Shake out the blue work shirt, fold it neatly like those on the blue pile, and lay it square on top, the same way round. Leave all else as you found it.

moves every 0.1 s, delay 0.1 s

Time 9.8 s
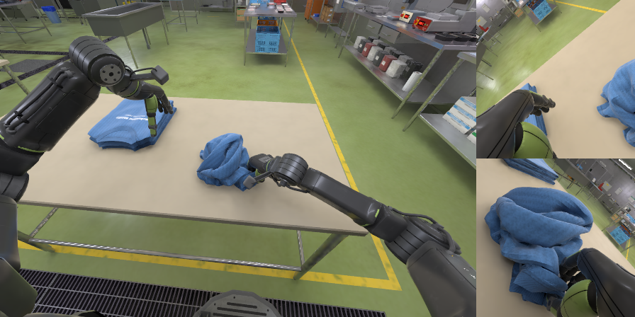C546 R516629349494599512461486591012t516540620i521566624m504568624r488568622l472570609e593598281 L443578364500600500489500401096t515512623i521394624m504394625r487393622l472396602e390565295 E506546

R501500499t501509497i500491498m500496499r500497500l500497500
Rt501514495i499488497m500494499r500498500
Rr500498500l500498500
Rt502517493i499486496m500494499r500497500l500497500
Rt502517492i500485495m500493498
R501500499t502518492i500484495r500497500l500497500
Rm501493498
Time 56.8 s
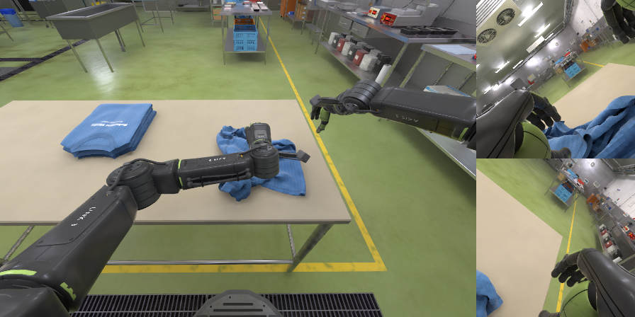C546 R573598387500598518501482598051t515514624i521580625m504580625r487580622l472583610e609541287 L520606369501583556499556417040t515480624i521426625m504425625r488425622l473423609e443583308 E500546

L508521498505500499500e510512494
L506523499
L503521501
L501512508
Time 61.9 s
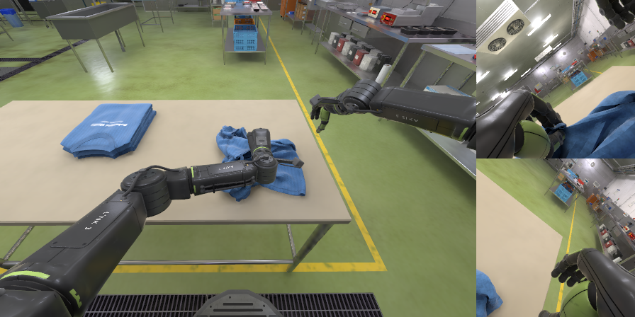C546 R573598387500598518501482598051t515514624i521580625m504580625r487580622l472583610e609541287 L522616381501578562499562422000t517456622i522441626m505442625r488448622l472446609e448586306 E500546

L482461504492501501500e484476509
L478465505492501501500e482475508
L473470505494501500500
L468474506495502500500
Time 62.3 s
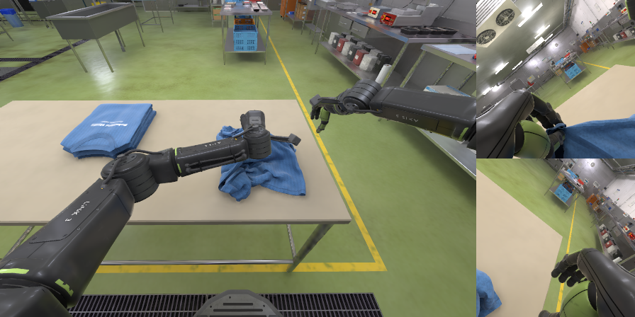C546 R573598387500598518501482598051t515514624i521580625m504580625r487580622l472583610e609541287 L515600382501585553498553415000t517456622i522441626m505442625r488448622l472446609e441576310 E500546

L463476508496503500500
L459477509496503500500e466486497
L455480509496503500500e465486495
L455485509496503500500e467488493
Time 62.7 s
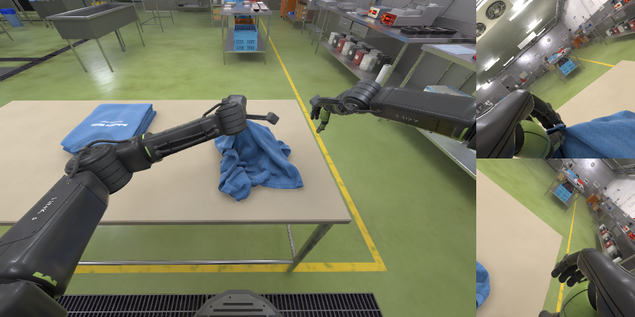C546 R573598387500598518501482598051t515514624i521580625m504580625r487580622l472583610e609541287 L499590386503588547495547412000t517456622i522441626m505442625r488448622l472446609e427570310 E500546

L455489509496503500500e468490491
L457494508497503500500e471493490
L458498507497502500500
L459501507497502500500
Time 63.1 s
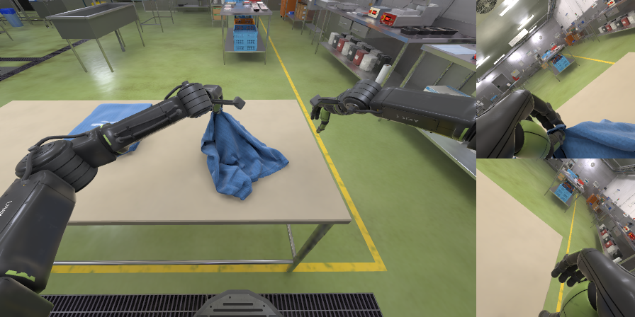C546 R574598387500598518501482598051t515514624i521580625m504580625r487580622l472583610e609541287 L480586390504591542490542410000t517456622i522441626m505442625r488448622l472446609e413566306 E500546

L459504507498502500500
L458507507498502500500
L458509506498502500500
L459512506498502501500e482500487
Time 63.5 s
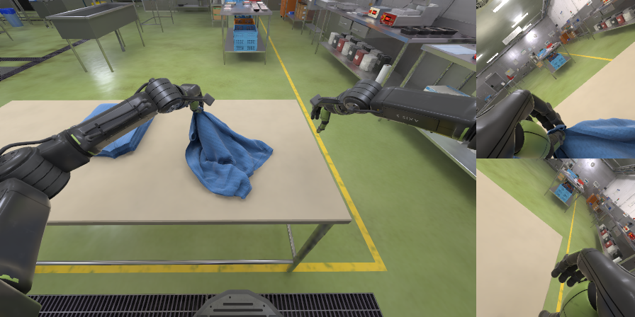C546 R574598387500598518501482598051t515514624i521580625m504580625r487580622l472583610e609541287 L463588394505592538487539409000t517456622i522441626m505442625r488448622l472446609e402566300 E500546

L458516506498502501500e484500488
L458519506498502500500e486501489
L463520505498502500500
L472516503498502500500
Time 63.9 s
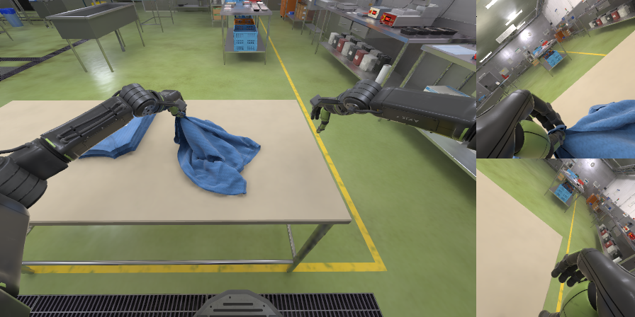C546 R574598387500598518501482598051t515514624i521580625m504580625r487580622l472583610e609541287 L444595397506593535484536408000t517456622i522441626m505442625r488448622l472446609e395566295 E500546

L483511501
L493504500
hold
L500498499
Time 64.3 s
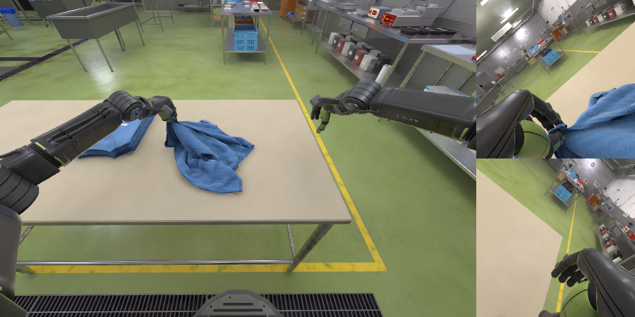C546 R574598387500598518501482598051t515514624i521580625m504580625r487580622l472583610e610541287 L436601398507594533483534408000t517456622i522441626m505442625r488448622l472446609e393567293 E500546

hold
R497499499500501500500t500499500r500501500 L500500499
R490500498499502500500 L499505499
R480502498498503500500t500498500i500501500m500501500l500501500 L499512499499500501500
R470504498497504500500t500499500 L498519499497500501500
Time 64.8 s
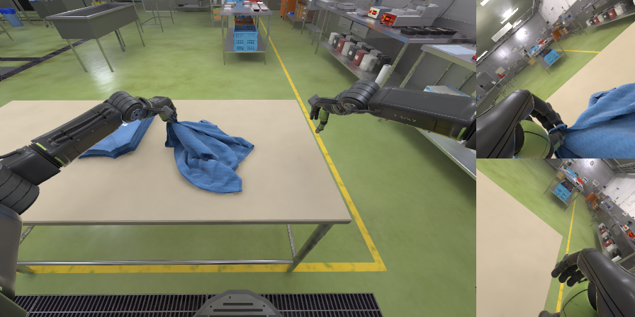C546 R572599387500599517503483599052t515513624i521580625m504580625r487581622l472583610e608541288 L436602399507594533483534408000t517456622i522441626m505442625r488448622l472446609e392568293 E500546

R464504497496505500500t500499500i500502500m500501500r500501500 L497524499497500500500
R463504496496506500500m500501500 L497525500497500500500
R463504496496506500500t500498500m500501500r500502500l501501500 L497524500498500501500
R463504497496505501500m500501500e471496518 L498524499498500501500
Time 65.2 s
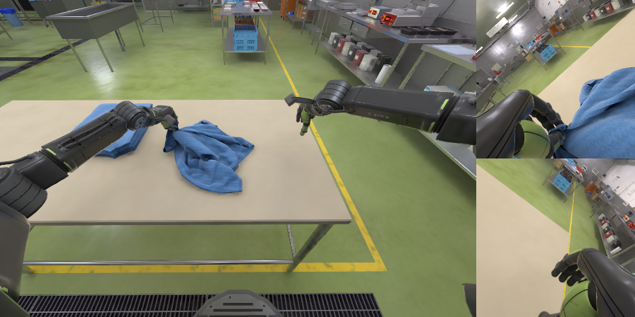C546 R558601386501599511510489599054t515512624i521582625m504581625r487582622l472584609e600540295 L435612399506595529482530406000t517456622i522441626m505442625r488448622l472446609e394571293 E500546

R466504497497505501500i500501500m500501500 L498522499497500500500
R474502498498504500500 L499516499498500500500
R483502498498503500500 L499510499
R493500498
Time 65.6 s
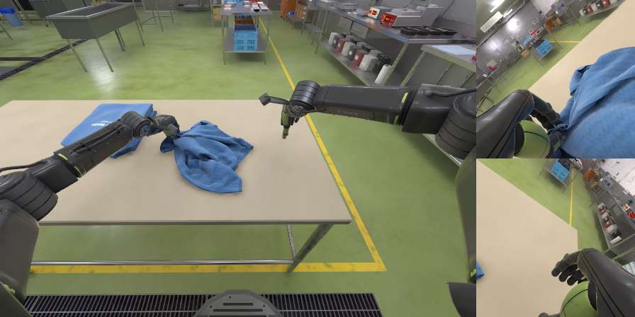C546 R543603385501600506518494598057t515511624i521583625m504582625r487583622l473585609e590539302 L434622399505596526482526405000t517456622i522441626m505442625r488448622l472446609e397575294 E500546

L501500498
hold
L500499499499500500500
L500499499
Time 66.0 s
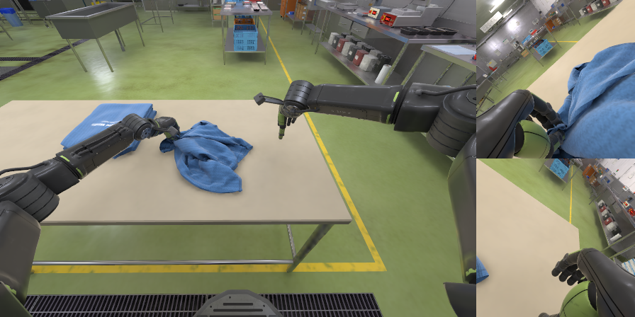C546 R541603385501600505519495598057t515511624i521583625m504583625r487583622l473585609e588539303 L434623399505596526482526405000t517456622i522441626m505442625r488448622l472446609e397575294 E500546

hold
hold
hold
L501498499
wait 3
Lt501478489i498518493m500508497
Lt500487494i498513495m499505498r500498500l500498500
Lt498505501i499501499m499497500r500492500l500493500
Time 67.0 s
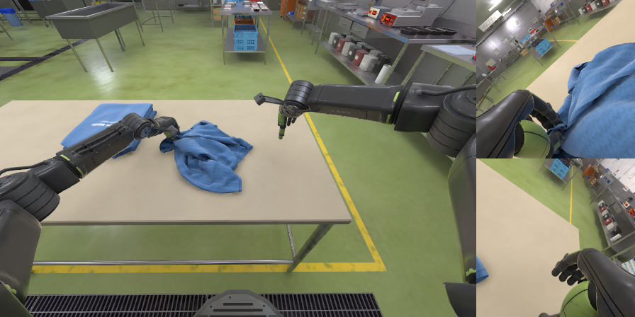C546 R541603385501600505519495598057t515511624i521583625m504583625r487583622l473585609e588539302 L434623399505597525482525405000t517456622i522441626m505442625r488448622l472446609e397575294 E500546

Lt498513502i499496499m500494500r500493499l500489500
Lt498515503i500495500r500492500
Lt499512502r500495500
Lt500504500
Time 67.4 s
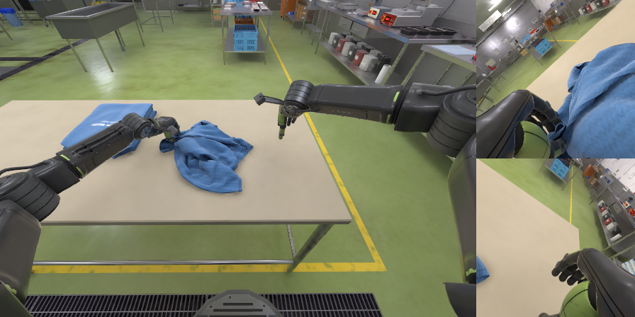C546 R541603385501600505519495598057t515511624i521583625m504583625r487583622l473585609e588539302 L434623399505597525482525405016t515468624i521438625m504437625r488439621l472436609e397575294 E500546

hold
Lt500504500i500494500m500494500r500493500l500494500
hold
hold
Lt500502500i500499500
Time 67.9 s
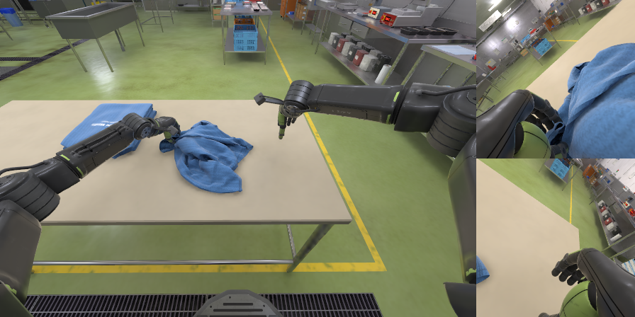C546 R541603385501600505519495598057t515511624i521583625m504583625r487583622l473585609e588539302 L434623399505597525482525405026t515473624i521432625m504432625r488432621l472430609e397575294 E500546

Lt500507500i500494500m500494500r500494500l500493500
hold
hold
hold
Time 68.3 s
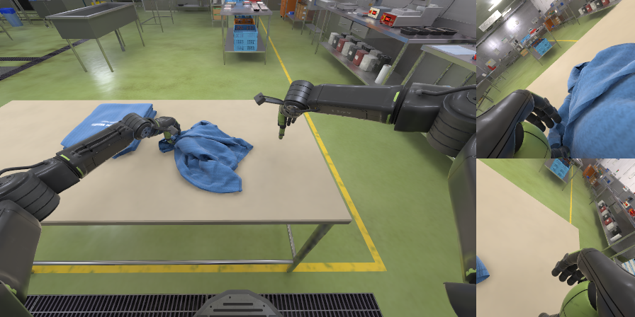C546 R541603385501600505519495598057t515511624i521583625m504583625r487583622l473585609e588539302 L434623399505597525482525405037t515479625i521427626m504427625r488426621l472424609e397575294 E500546

hold
hold
Lt500503500i500497500m500497500r500497500l500497500
hold
hold
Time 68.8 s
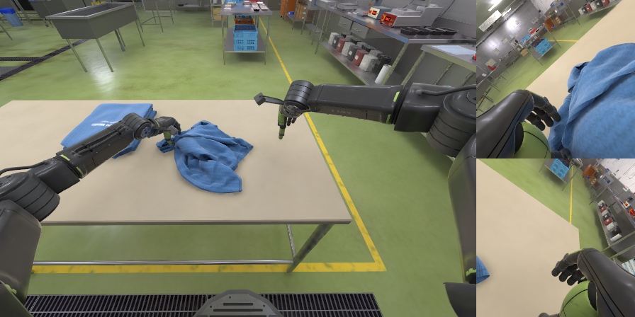C546 R541603385501600505519495598057t515511624i521583625m504583625r487583622l473585609e588539302 L434623399505597525482525405042t515481625i521425626m504425625r488424621l472422609e397575294 E500546

hold
hold
hold
R490502499499501500500 L500491495t500501500i500499500m500499500r500499500l501499500
R478505499498503501500 L499482491t500503500i500497500m500498500r500497500l501497500
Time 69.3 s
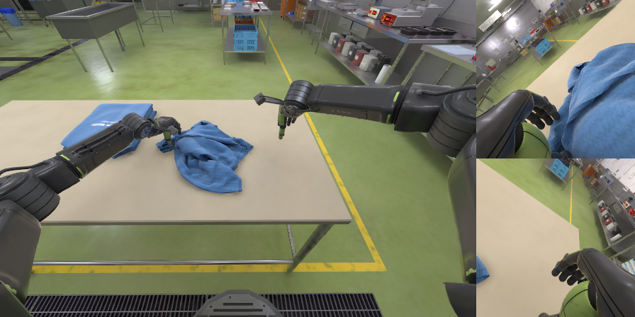C546 R541604385501600505519495598057t515511624i521583625m504583625r487583622l473585609e588539302 L434623398505597525482525405046t515484625i521422626m504422625r488422621l472420609e397575294 E500546

R468509499497505501500 L495473489l500498500e488487494
R464511500497506500500 L492467487t500503500i500497500m500497500r500497500l500498500e486483493
R466512500498506500500 L488464487497496501500
R471512499499506501500 L484464488493493501500t501502500i500498500m500498500r500498500l500498500
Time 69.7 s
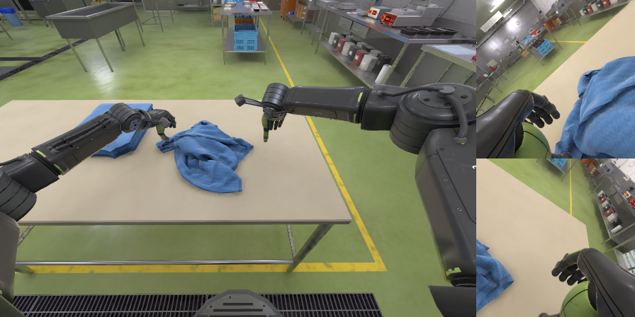C546 R527608385500600501526499596057t515511624i521583625m504583625r487583622l473585609e576541307 L431611394505597525483525405052t514487625i521419626m504419625r488419621l472417609e391570291 E500546

R477511499500505501500 L479464490491492501500
R481510499500504500500 L474466492490491501500t500502500m500498500l500498500
R487508499500504500500 L475472494492492500500m500499500r500499500l500499500
R493505499501503500500 L481481495495495500500t500501500
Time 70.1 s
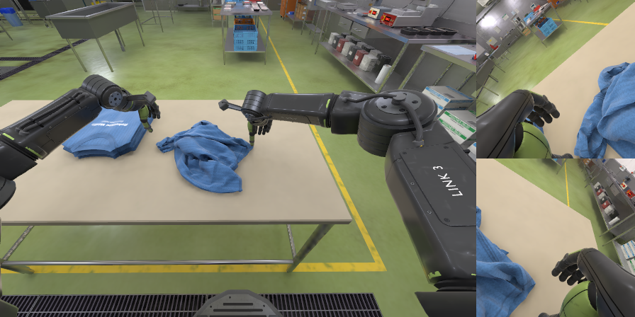C546 R516613385500600499534501594057t515511624i521583625m504583625r487583622l473585609e565545311 L421596390501599512495512401056t515489625i521418626m504417625r488417621l472415609e389562290 E500546

R498502499 L490490497497497501500
L498495498
hold
hold
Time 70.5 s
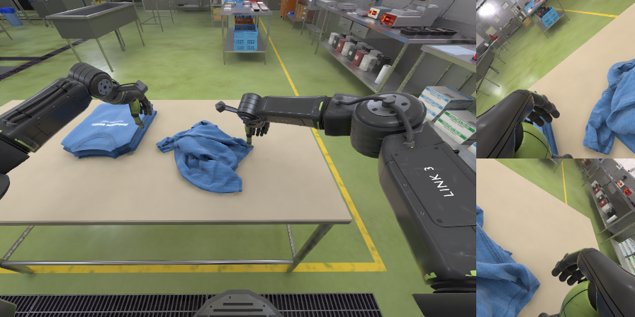C546 R515615385500600500536500593057t515511624i521583625m504583625r487583622l473585609e562546311 L417593389500600509499509400056t515489625i521418626m504417625r488417621l472414609e389559290 E500546

hold
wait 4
R501499501 L501500501499498500500r500501500l500501500
R500499503500501500500t500501500i500499500 L501502503497494499500t500499500r500502500l500503500
R498500505500502500500 L502505505496491498500t500494500i500503500m500501500l500502500
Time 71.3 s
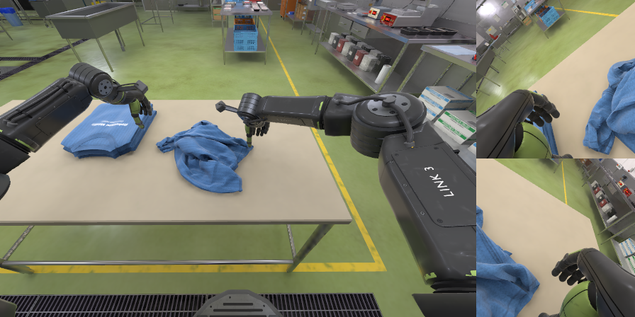C546 R515615386500600500535500593057t515511624i521583625m504583625r487583622l473585609e562546311 L416593389500600508500508400056t515489625i521418626m504417625r488417621l472415609e389559291 E500546

R498500506500502500500m500499500r500499500l500499500 L502507507495488498500t500496500m500504500r500503500l500503500
R498501506500502500500 L501509507494487499500t500493499i500504500m500502500
R498502506t500502500 L502511506494487499500t500498500i500503500m500504500r500503500l500503500
R498503505500501500500t500501500 L502512505494488498500t500496500i500503500m500501500
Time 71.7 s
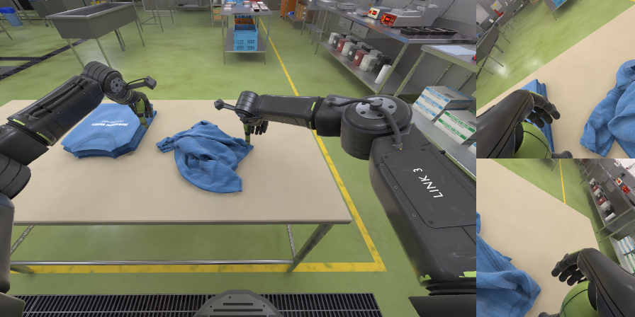C546 R514615389500600500538500592056t515511624i521582625m504582625r487583622l473584610e558548311 L417597392502600500517500401049t515484624i521421626m504420625r488420621l472418609e395559296 E500546

R498503505500502500500t500501500i500499500r500499500l500499500 L502513505494488498500t500491499i500506499m500503500r500503500l500503500
R497504505m500499500 L502514505495487499500t500499500i500502500m500501500
R497505504501502500500t500501500 L502515504495487499500t500494499i500504500m500503500r500504500l500503500
R498505504501502500500 L501516504494487499500t500501500i500500501m499500500
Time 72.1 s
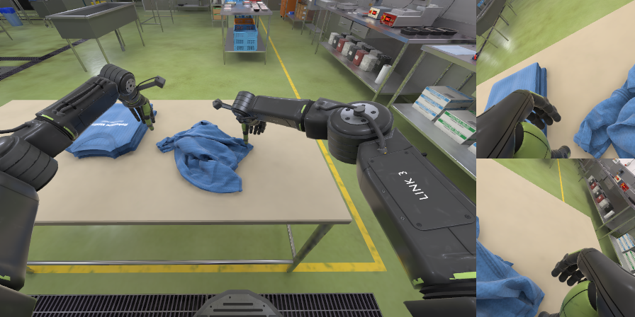C546 R513617392500600499540500592054t515512624i521581625m504582625r487582622l473583610e553551312 L417604394506599491536490407038t515477624i521426625m504422625r488423621l472421609e404559301 E500546

R499505504500502500500t500501500i500499500r500499500 L501517504494488499500t500495500i500503500m500501500r500503500l500502500
R498506503 L502517503495490499500t500501500i500501499
R498507502501501500500e490517499 L503519502496491499500t500496500i500504499m500502500
R497509502501501500500e488518498 L503521501t500504500i500499500m500503500
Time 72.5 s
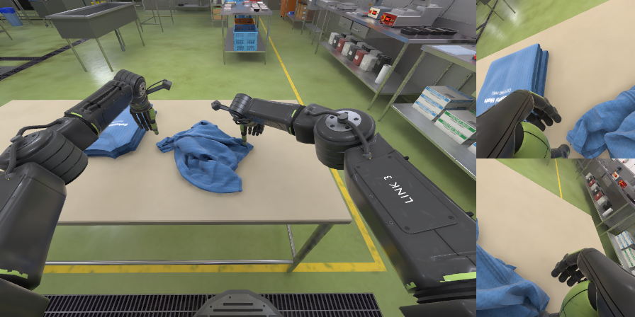C546 R511620394500600499543500590052t515513624i521581625m504581625r487581622l473583610e547554311 L417612396510598484551481416035t515475624i521428625m504423625r488426621l472424609e415560307 E500546

R498513502e486519497 L503523500
R498514501e488519496 L502525500
R500516499e490518497 L502524499
R501513499e491515497 L502519498
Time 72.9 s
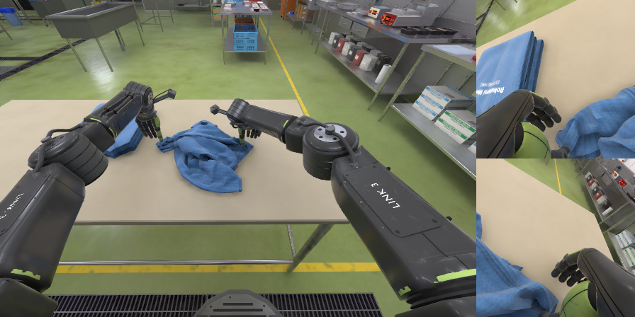C546 R510626395500600500544500590052t515513624i521580625m504581625r487581622l473583610e543562310 L418622397512598482555479419037t515479624i521427625m504426625r488427621l472424609e421564309 E500546

R501510498 L501513498
R501505498
L501500497
L501498497
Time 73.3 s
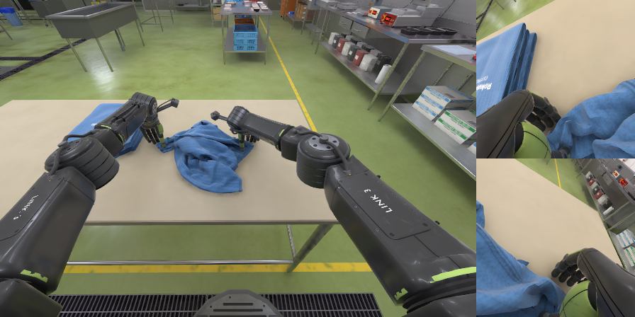C546 R510631395500600500544500590052t515513624i521580625m504581625r487581622l473583610e542566310 L418629398512598482555479419038t515479624i521427625m504426625r488427621l472424609e424567309 E500546

Lr500503500l500504500
Lt500495500i500502500m500501500r500505500l500506500
Lt500500501i499500500m500499500r500502500l500502500
Li500499500m500501500r500497500l500497500
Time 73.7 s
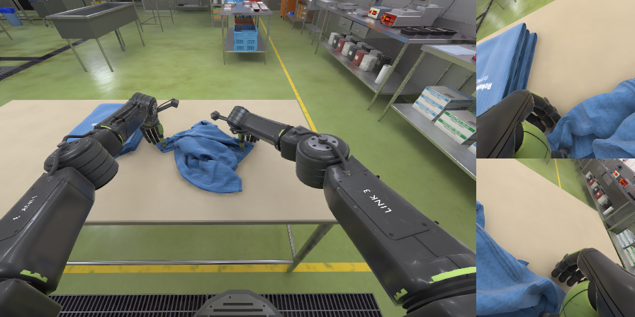C546 R510631396500600500544500590052t515513624i521580625m504581625r487581622l473583610e541566310 L418629398511598483555479419037t515479624i521427625m504427625r488429621l472427609e424567309 E500546

L502497497t500502500i500499500
Lm500501500
Rt500500501
hold
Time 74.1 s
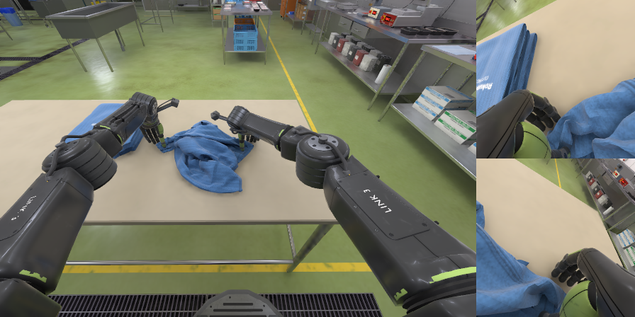C546 R510631396500600500544500590052t515513624i521580625m504581625r487581622l473583610e541566310 L419629397511598483555479419037t515479624i521427625m504427625r488426621l472425609e423567309 E500546

hold
Rt500503500i500499500m500499500r500494500l500494500 Lt500497500i500501500r500506500l501505500
Rt500509499i500495500m500498500 Lt500492499i500504500m500502500
Rt500503499i500498500m500499500 Lt501487498i500507499m500503500l500505500
Rt501510498i500494499m500496499r500497500l500497500 Lt501488498m500504500r500503500l500503500
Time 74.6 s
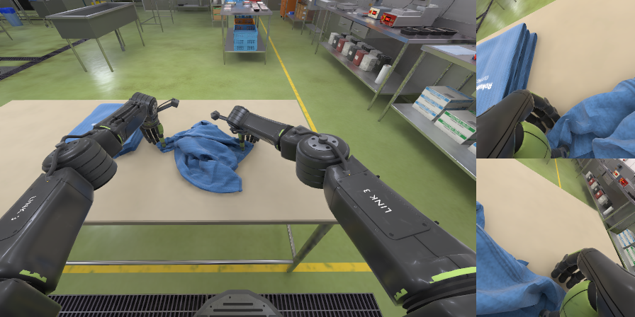C546 R510631396500600500544500590046t515518624i521578625m504580625r487576622l473578610e541566310 L419629397511598483555479419030t515474624i521429625m504428625r488431621l473429609e423567309 E500546

R501500498t500501500i500499500m500499500 Lt501491498i500506499m500504499r500503500l500503500
R501500498t500506500i500497500m500498500r500498500 Lt500497500i500503500r500504500l500504500
Rt500498501i500500501r500498500l500498500 Lm500503500
Rt500508499i500495500m500497500r500498500l500498500 Lt499502501r500503500l500503500
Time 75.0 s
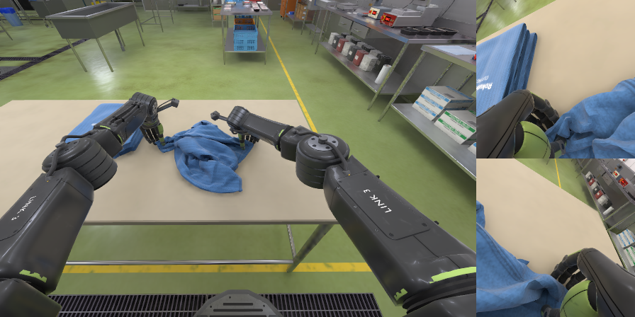C546 R510631395500600500544500590039t515522624i521575625m504578625r487573622l473575610e541566310 L419629397511598483555479419015t516465622i521436624m504433624r488435621l472433609e423567309 E500546

Rt501516496i499490498m500494499r500497500l500497500 Lt499503501l500503500
Rt501517496m500494499l500497500 Lr500503500
Rt501514496i500491498m500494499r500496500l500496500 Lr500501500
R501499498t500505500i500496500r500496500l500496500 Lt500503501i500499501r500499500l500498500
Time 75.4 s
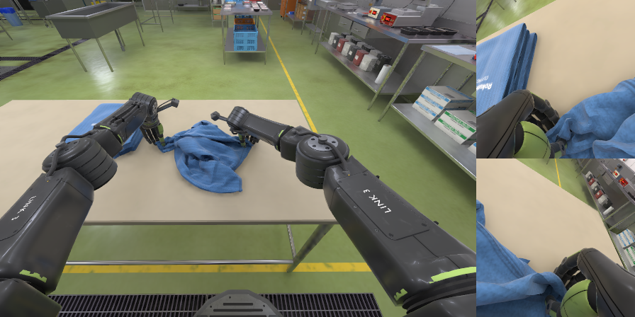C546 R510631395500600500544500590017t516537621i520566624m504572624r487570622l473572610e541566310 L419629397511598483555479419017t515467623i521436625m504434625r488438621l472436609e423567309 E500546

Rt500503500i500496500m500496500r500496500l500496500 Lt500501500r499500500l501500500
R502499498t500500501r500496500l500496500 Lt500496499i500501500m500501500r500501500l500501500
Rm500497500r500496500l500496500 Lt501490498i500504499m500502500
Lt501486496i500507498m500504499
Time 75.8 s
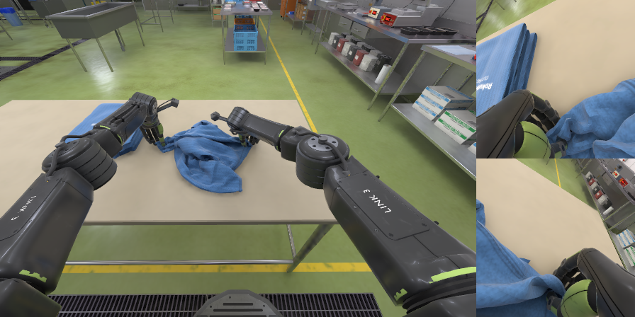C546 R510631395500600500544500590009t516540621i521561624m504567624r487565622l473567610e542566310 L419629397511598483555479419016t515467623i521436625m504435625r487439621l472437609e423567309 E500546

Rt500501500i500498500m500498500r500497500l500497500 Lt501485495i500508498m500504499r500501500l500501500
Rt500505499i500496500m500497500 Lt501486494i499509497m500505498r500502500l500502500
Rt501509497i500494499m500496499 Lt501486494i499509497m500505498
R501500498t501516494i500490497m500494499r500498500l500499500 Lt502486494i499510497
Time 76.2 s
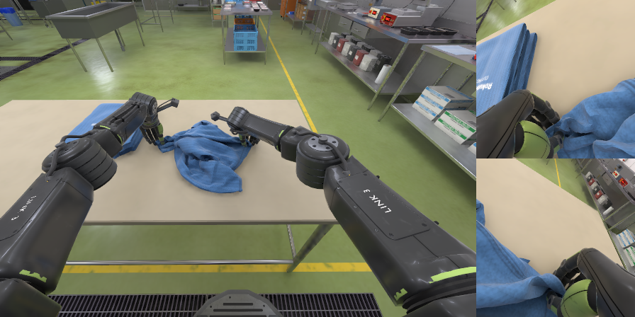C546 R510631395500600500544500590005t516542621i521560624m504564624r487562622l472564610e542566310 L419629397511598483555479419002t516456620i521440624m504439624r488440621l472438609e423567309 E500546

Rt502517492i500489496m500494498r500498500l500498500 Lt502483492i500512496m500505499r500501500
Rt502518492i499487496m500494499r500498500 Lt502481491i500514495m500505499r500501500l500501500
Rt502519491i499486495r500498500l500497500 Lm500506499r500502500l500502500
Rm501495499r500498500 Lt502480490i499515495
Rt502520490i500484494m501494498r500497500l500497500 Li499516495m501507498r500502500l500502500
